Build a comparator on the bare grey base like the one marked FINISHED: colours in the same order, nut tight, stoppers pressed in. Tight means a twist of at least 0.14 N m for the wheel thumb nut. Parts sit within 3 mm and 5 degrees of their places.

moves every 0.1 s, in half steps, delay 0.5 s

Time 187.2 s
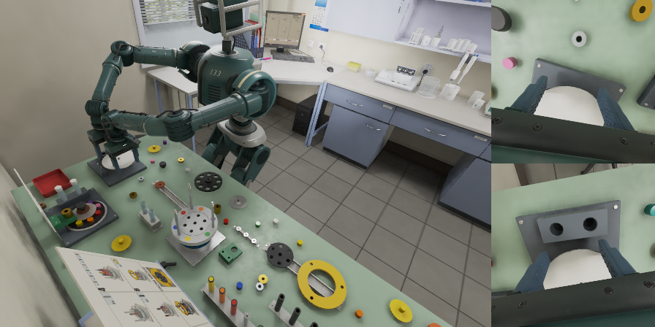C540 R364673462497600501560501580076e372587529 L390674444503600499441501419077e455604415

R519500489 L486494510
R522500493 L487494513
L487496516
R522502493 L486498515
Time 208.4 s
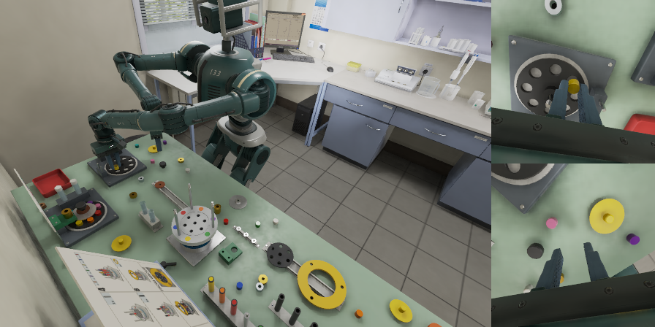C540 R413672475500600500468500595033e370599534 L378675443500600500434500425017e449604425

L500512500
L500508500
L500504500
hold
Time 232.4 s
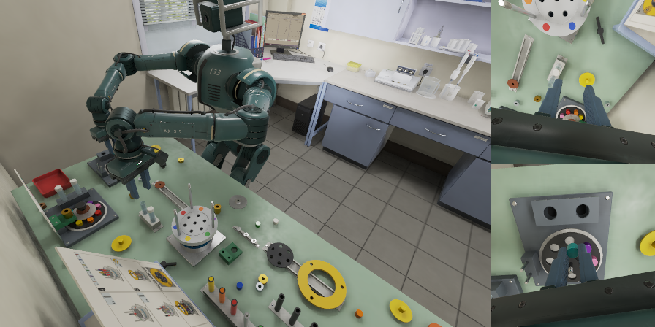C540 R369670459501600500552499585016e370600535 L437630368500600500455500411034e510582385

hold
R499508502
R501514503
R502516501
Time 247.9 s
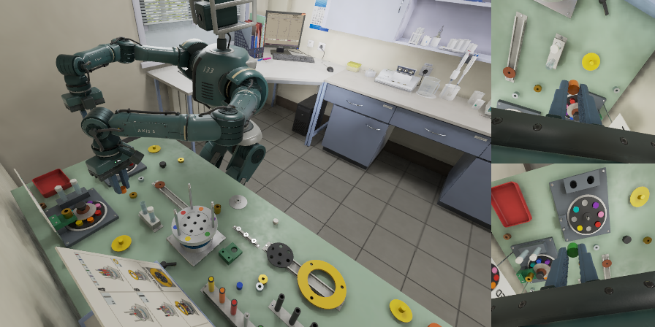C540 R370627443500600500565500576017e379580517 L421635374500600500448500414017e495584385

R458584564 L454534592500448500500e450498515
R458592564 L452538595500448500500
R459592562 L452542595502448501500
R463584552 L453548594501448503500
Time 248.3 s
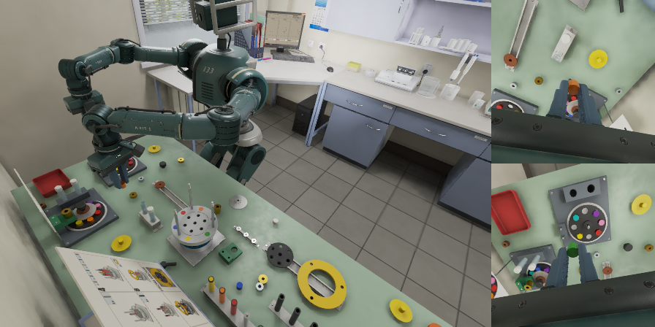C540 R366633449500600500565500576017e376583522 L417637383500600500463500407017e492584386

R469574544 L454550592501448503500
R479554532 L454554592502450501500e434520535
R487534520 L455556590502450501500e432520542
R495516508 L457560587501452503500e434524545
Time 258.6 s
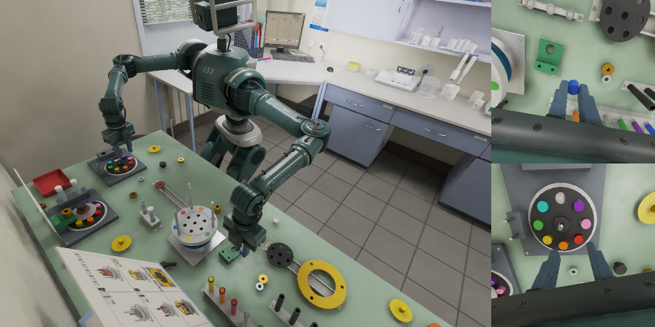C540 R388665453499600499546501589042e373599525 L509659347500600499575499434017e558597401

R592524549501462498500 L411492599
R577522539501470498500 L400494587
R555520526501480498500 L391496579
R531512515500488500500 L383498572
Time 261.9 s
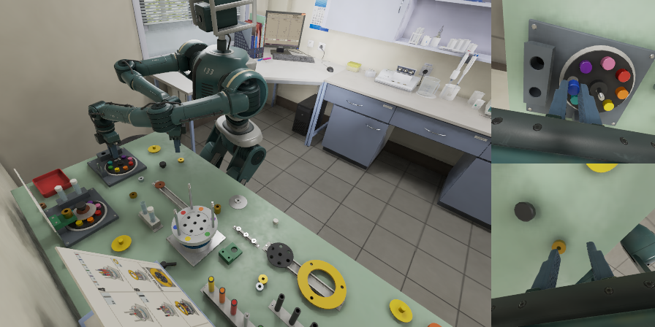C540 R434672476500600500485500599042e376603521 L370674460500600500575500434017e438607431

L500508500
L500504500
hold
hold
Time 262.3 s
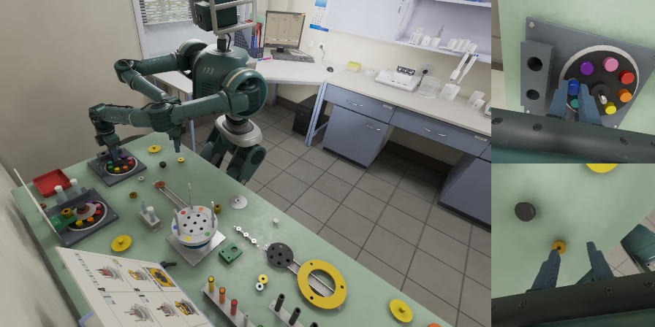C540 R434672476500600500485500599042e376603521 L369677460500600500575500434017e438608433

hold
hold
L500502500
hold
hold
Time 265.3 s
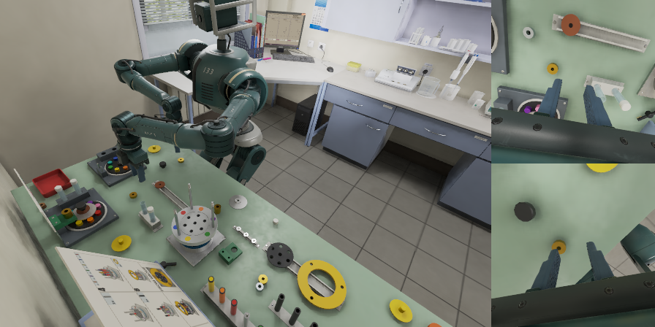C540 R434672476500600500485500599042e376603521 L420654407499600500575501434035e492593385

R559494402 L608502514
R560504401 L589526513
R555514412 L566556512
R544516429 L554578512
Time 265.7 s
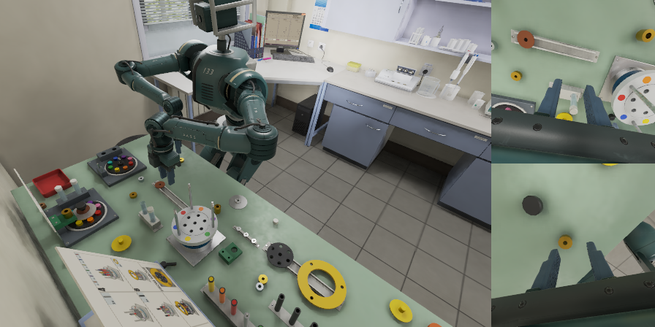C540 R437670471500600500485500599042e378603516 L448650402499600500576501435035e521593384

R529514452 L547586512
R515510474 L538576511
R505506489 L526552508
L517530504
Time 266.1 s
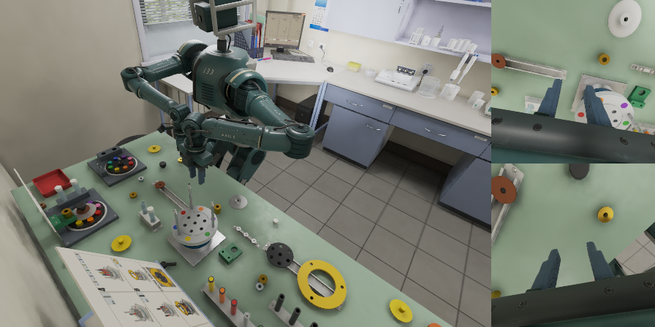C540 R449669451500600501484499599042e392604499 L472651404499600500576500435035e546596392

hold
L502502501
hold
hold
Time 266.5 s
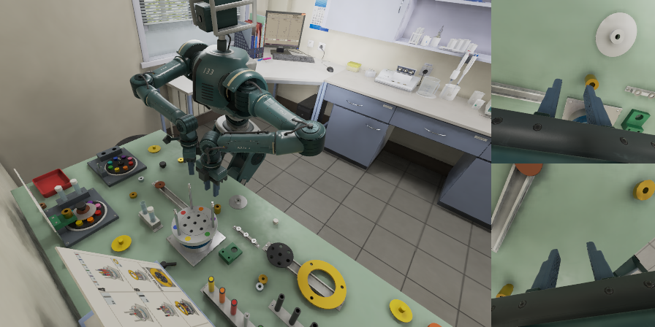C540 R456672440500600501484499599042e403607491 L482669407500600500576500435035e555597398

B500502502
B499506506
B497512512
B495519519
B494525525
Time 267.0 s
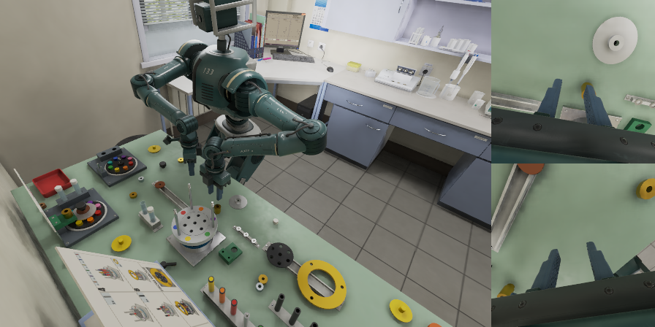C540 R456672439500600500484500599042e403607491 L484672407500600500576500435035e556597399

B493529529
B492532532
B492533533
B492533534
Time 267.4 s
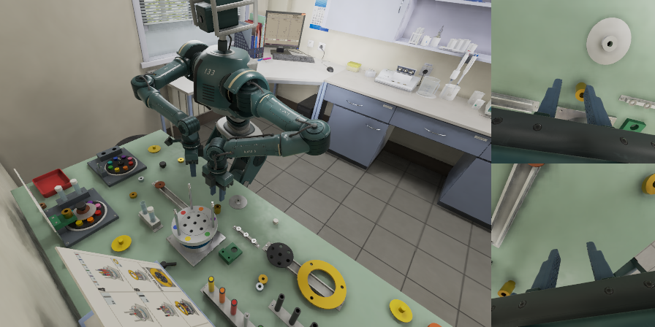C540 R460672437500600500483500598042e405607488 L488672406500600500577500436035e560597398

B492532533
B493529530
B494526526
B495521521
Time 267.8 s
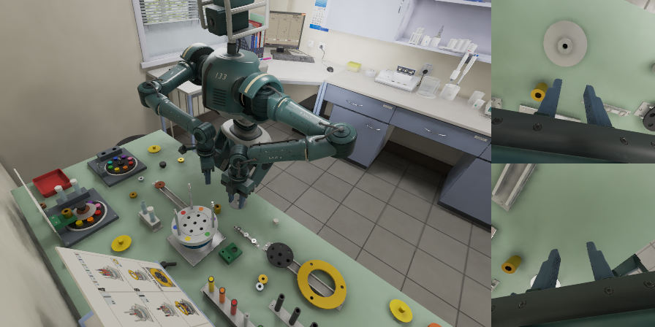C540 R476672427500600500474500597042e418607472 L507672398500600500582500443035e580597397

B496515516
B498509509
hold
hold
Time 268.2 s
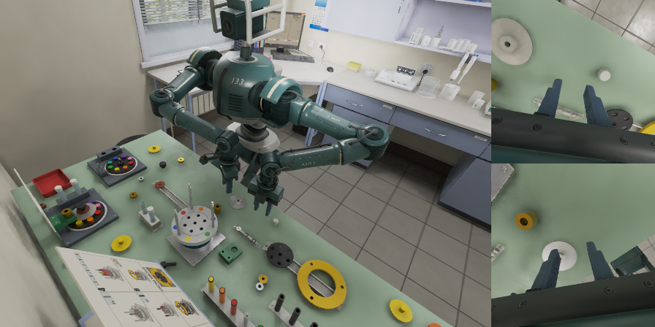C540 R496672416500600500465500594042e433607456 L530672391499600500588500452035e602597397

hold
hold
hold
hold
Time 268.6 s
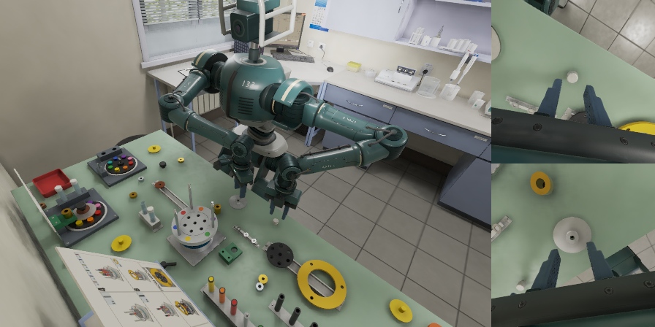C540 R507672412500600500460500592042e442607448 L542672388499600500590501456035e614597398

R498520499 L497524501
R498538499 L497548501
R498542499 L499550502
R500538500 L499540502500500500465
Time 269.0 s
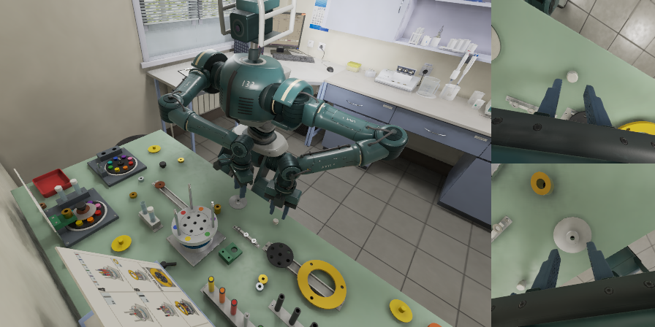C540 R507672412500600500460500592042e442607448 L542672388500600500590500456035e613597398

R500534500 L500524500
R500528500500500500475
R500516500
L500500500
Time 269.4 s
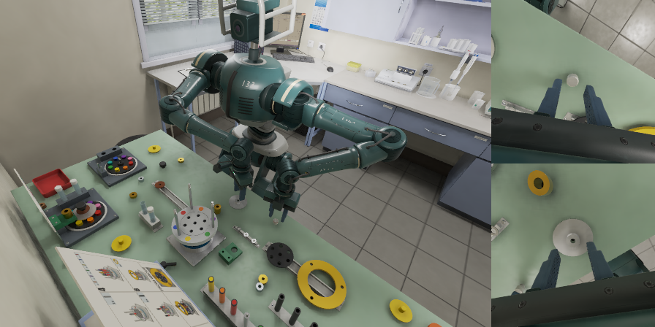C540 R506676412500600500460500592042e442609448 L541678388500600500590500456035e612597396

hold
R500500500
hold
R500500500500500500493
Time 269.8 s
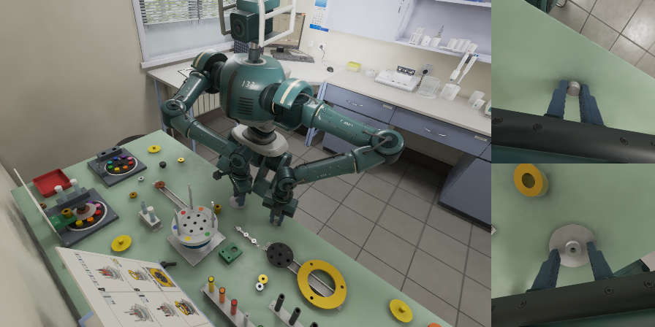C540 R506684411500600500460500592040e443613449 L541683388500600500590500456019e610598393

R500500500500500500504
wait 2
R500486500 L500486500
R496470502 L496468499
R480450506 L477450502
R458438513 L453440503
R425446523 L419438507
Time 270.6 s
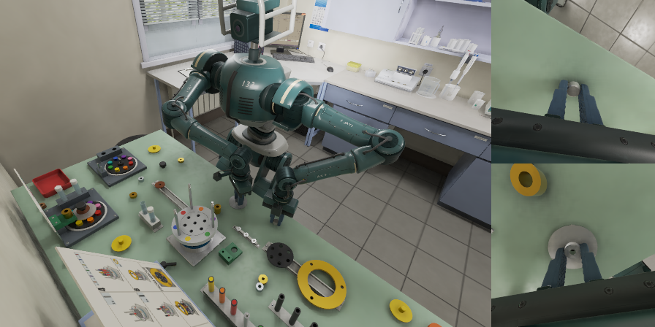C540 R506685411500600500460500592023e443613449 L541683388500600500590500456019e610598394

R399462530 L391440510
R383478536 L378444515e378498413
R379490538 L377448520e367486425
R375494540 L377446520
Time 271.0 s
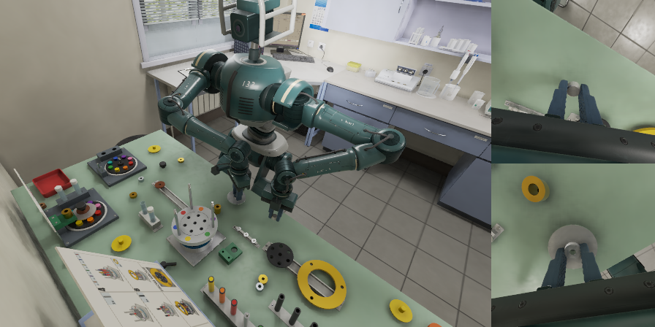C540 R503676412500600500460500592023e440610449 L538675388499600500590500456019e610598394

R374494539 L375448519
R374492539 L375450519
R375490538 L374456518
R375490538 L370474515e366482500
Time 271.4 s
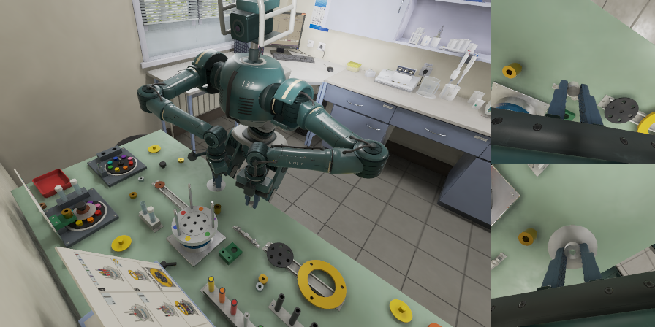C540 R481669419500600500460501592023e421603458 L514662391500600500590499456019e591598378

R377492539 L369492510e373490512
R377494539 L367500502e380500522
R376496536 L370508494e385502532
R373494536 L374526484
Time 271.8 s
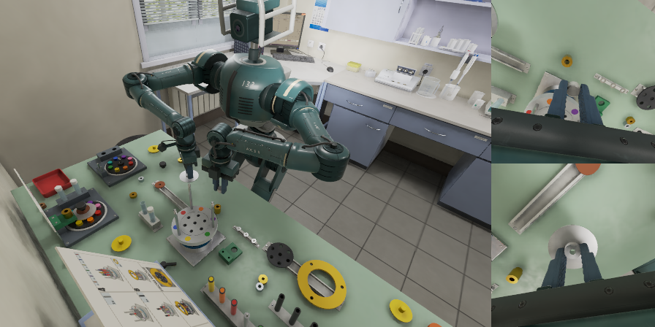C540 R456667427500600500460500592023e402600478 L491652395501600500590499456019e560594368

R377494539 L381544477
R375492538499500502500 L391552469
R377496539e496492557 L408550466496500502500
R386504535 L434540469
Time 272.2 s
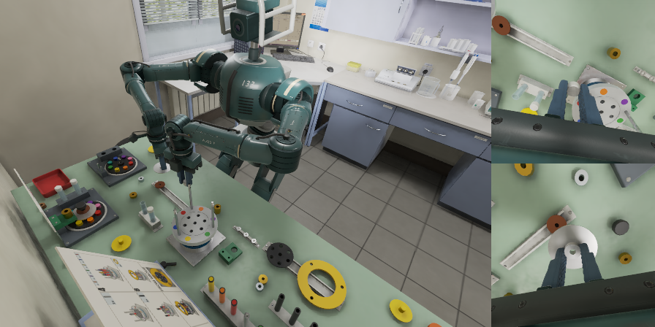C540 R425665437501600500460500592023e391598500 L458649397501600501590499456019e531592371

R402514529 L460526476
R431518522 L482514483
R458514513
R480508506
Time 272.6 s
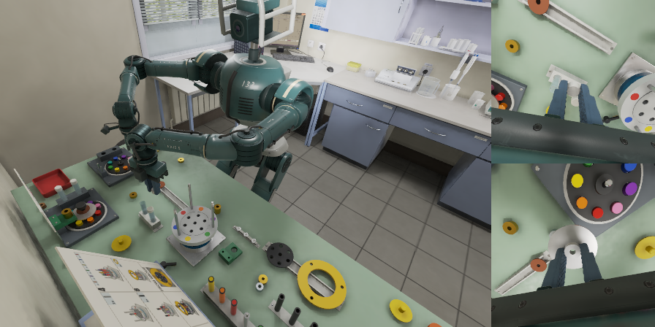C540 R397664446501600500460500592023e389597518 L432657393501600501590500456019e508597382

R494502501
R500500500
hold
hold
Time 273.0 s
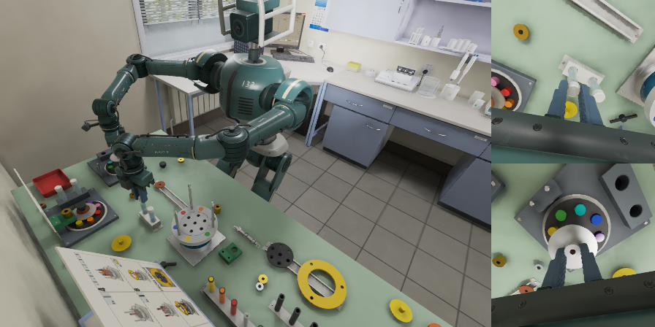C540 R379667452501600500460501592023e389598525 L424662389500600500590500456019e499601389

R502504501
R502508504
R501510503
R500510500
R501510498
R502512501
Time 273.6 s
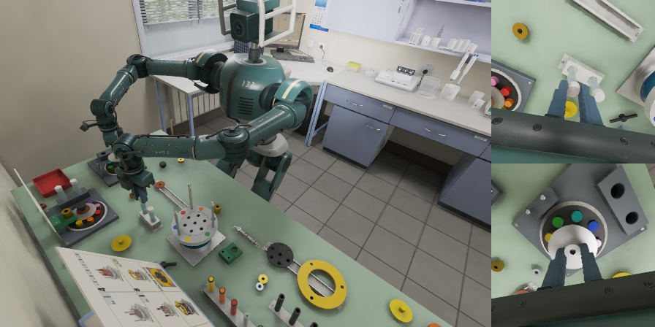C540 R377668452500600500460500592023e389598525 L424662389500600500590500456019e499601389

R500512500
R500510500
R500510500
R500510500
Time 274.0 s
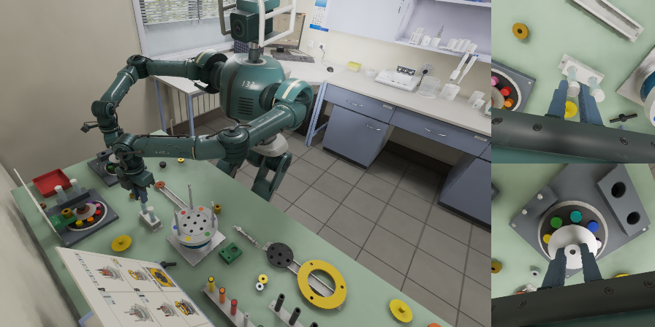C540 R377670453500600500460500592023e389599525 L424662389500600500590500456019e499601389

R500510500
R500512500
R500512500
R500510500
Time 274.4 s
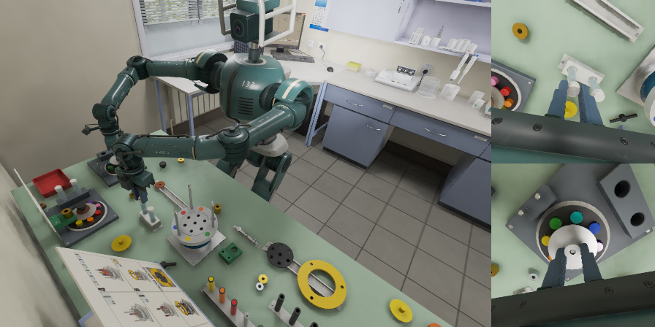C540 R377672453500600500460500592023e389600525 L424662389500600500590500456019e499601389

hold
hold
L499502502
L498504503
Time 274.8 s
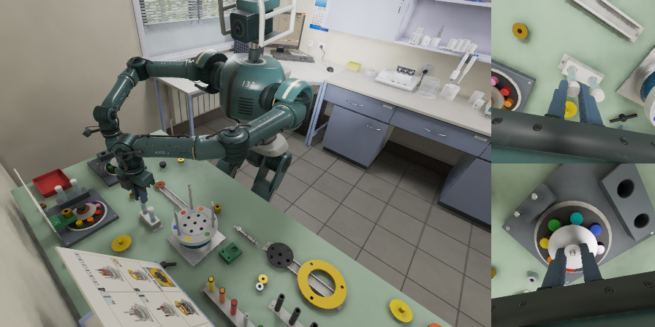C540 R377675453500600500460500592023e389601525 L424662389500600500590500456019e499601389

L498508503
L499510502
L499510502
L500510500
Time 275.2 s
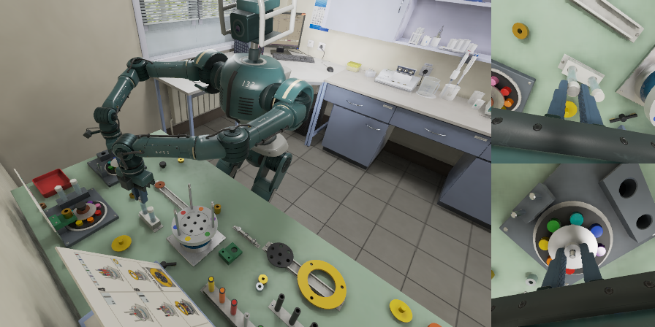C540 R377676453500600500460500592023e389601524 L424662389500600500590500456019e499601389

L500510500
L500510500
L500512500
L500512500
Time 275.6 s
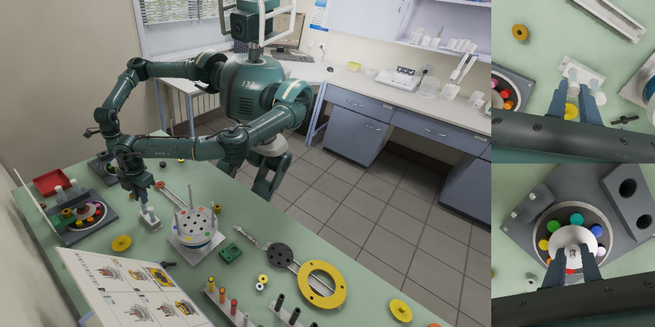C540 R377676453500600500460500592023e389601524 L424664389500600500590500456019e499602390

L500512500
R500502500 L500514500
hold
hold
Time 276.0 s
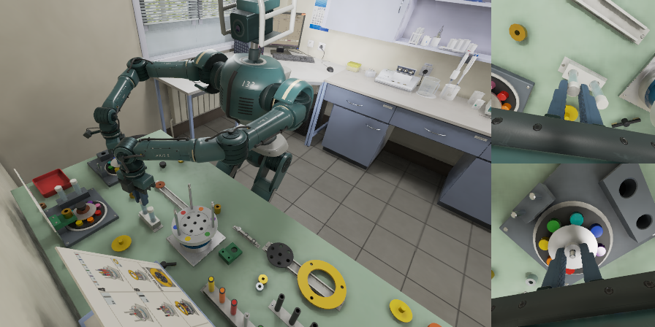C540 R377676453500600500460500592023e389601524 L424666390500600500590500456019e499603390

L500506500
R500502500500500500514 L500500500500500500515
R500502500500500500511 L500498500500500500511
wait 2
R500496500 L500498500
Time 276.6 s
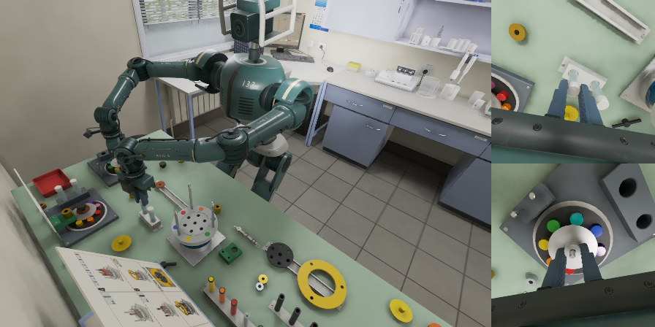C540 R377676453500600500460500592023e389601524 L424666389500600500590500456019e498603390

R500476500 L500486500
R502454497 L504470498500500500531
R511446483500502500504 L516458487500502500500e514472483
R526446464e497474472 L530450472500504500500
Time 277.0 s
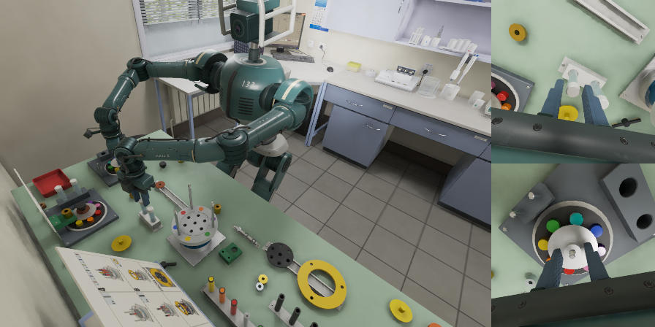C540 R377676453500600500460500592034e389601525 L424666390500600500590500456030e499603390

R547452435502504501500 L550450446501508498500
R563462412500506500497 L562452421501510498500
R573472400500508500500 L565456404503510499500
R576474395500510500500 L562456397500510500500
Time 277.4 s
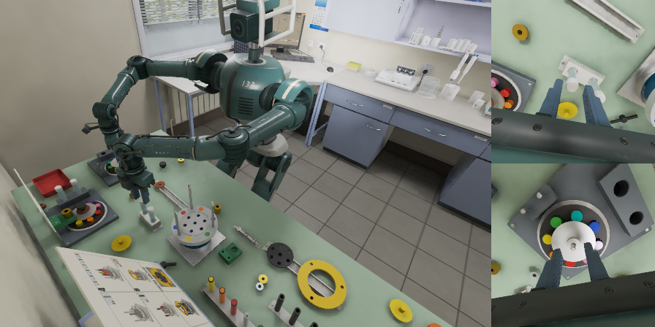C540 R378669452500600500460500592034e389599525 L425661389500600500590500456037e499601389

R579482394500508500500 L562466395500510500500
R577490393500508500500 L565480394501512498500
R579498391500508500500 L575494396499512497500e548494481
R576504395500508500500e561502396 L586508408498512499500e559498476
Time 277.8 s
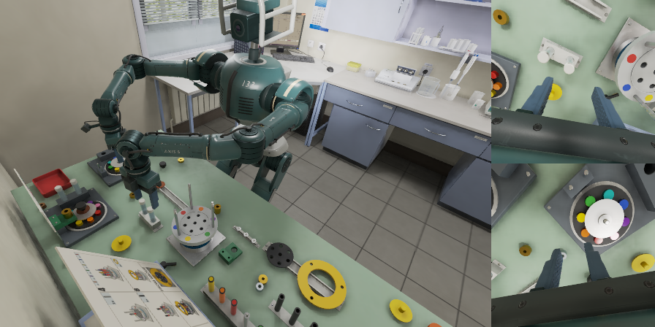C540 R389659436500600500464500593035e389595514 L436651375500600500587500450061e509595381

R573510404498508499500e567504405 L603512434500512500500e588506472
R564514413497506501500 L618516465500514500500e614506472
R546516437499504502500 L622516504498512499500
R528510461 L618514535500510500500
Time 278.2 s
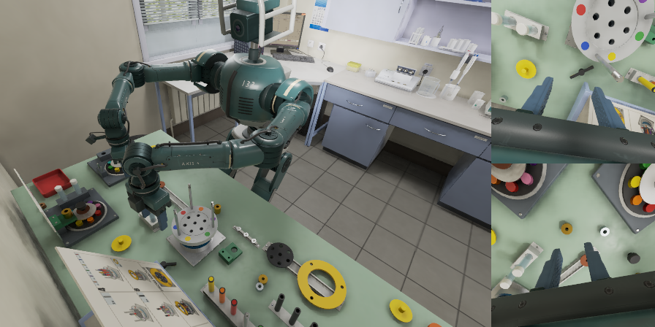C540 R406656412500600501470499595035e395594489 L450644352500600501582500443061e520592375

R511504483497502501500 L602516553500508500500
R502502494 L584522555501506498500
L560522544
L536518529
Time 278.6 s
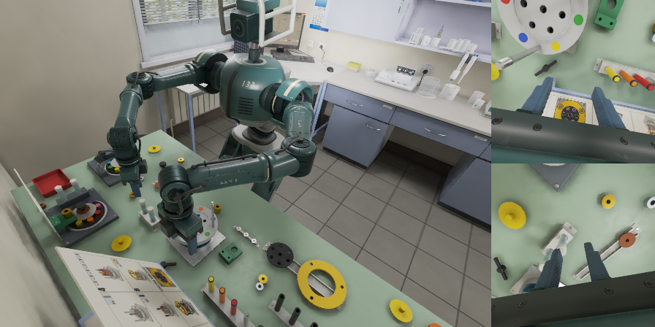C540 R422658392500600501475499597035e410596468 L474647340500600500576500435061e539593369

L515510514
hold
hold
hold
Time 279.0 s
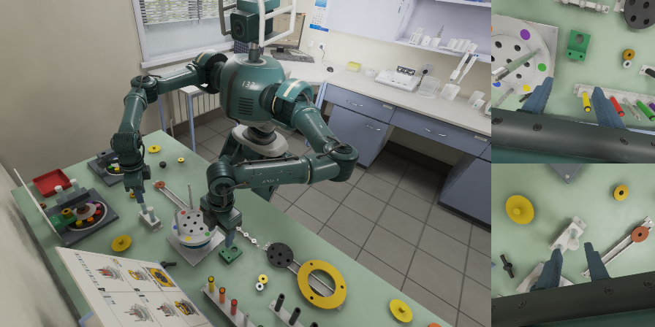C540 R424659388500600500476500597035e415597463 L495651350500600499572500431061e566595369

hold
R499522502 L499530502500502500500e498502499
R499544502 L496560502500504500500
R500548500 L497568501
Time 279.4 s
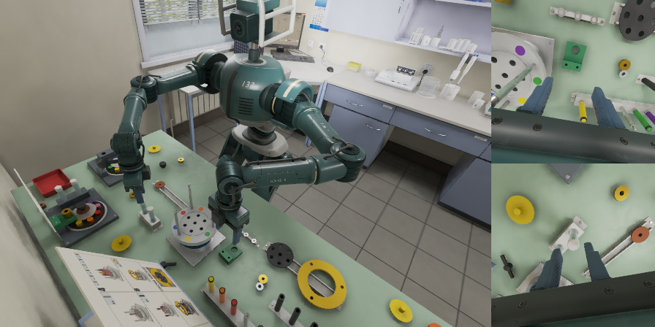C540 R424659388500600500476500597035e415597463 L499653352500600500572500431061e571596370

R501538498500500500465 L500564500
R500520500 L502560501
R501508503 L500558500
R500502500 L500554500
L500548500
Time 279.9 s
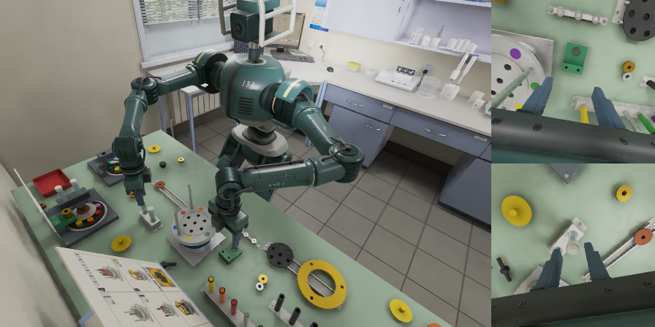C540 R424664389500600500476500597035e415599463 L498659353500600500571500430061e570597370

R500502500 L500542500
L500534500500502500482
L500520500e496502499
L500508500e498494499
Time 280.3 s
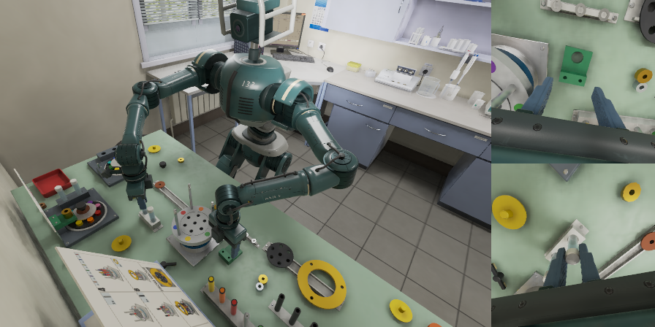C540 R424669389500600500476500597019e416602462 L498673353500600500571500430061e569602370

hold
hold
hold
L500500500500500500493
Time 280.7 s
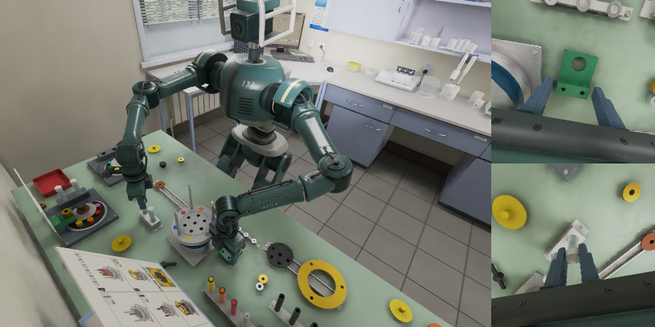C540 R424669389500600500476500597018e416602462 L498683353500600500571500429059e568606370

L500500500500500500504
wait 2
R500476500 L500484500
R503446502 L498464499
R518426512501500498500 L498436499
R535422520 L500410500
R536440521 L500390500
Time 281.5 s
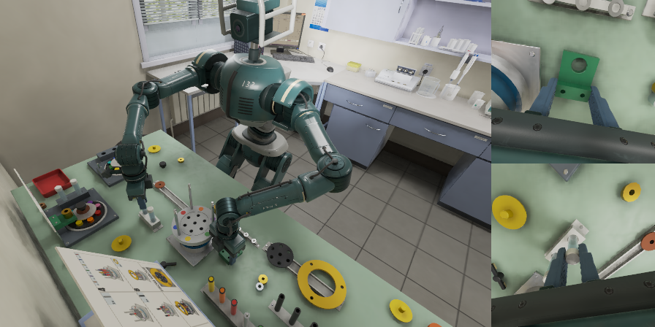C540 R424669389500600500476500597018e416602462 L498683353500600500571500429048e567606370

R533464519 L500380500500498500500
R518486512e496492507 L498376499e504454501
Re499494502 L500378500
R500500500 L499390502
